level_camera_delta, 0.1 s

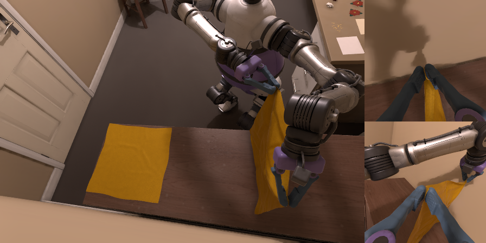R 195 522 378, 60 7 -80, -79 -9 -60, 1. L 160 519 59, -14 73 -67, -99 -4 16, 1. Camera 1688, -15 87 48, 99 17 0

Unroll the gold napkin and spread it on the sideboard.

R500500500500500500499 L500500500500500500499
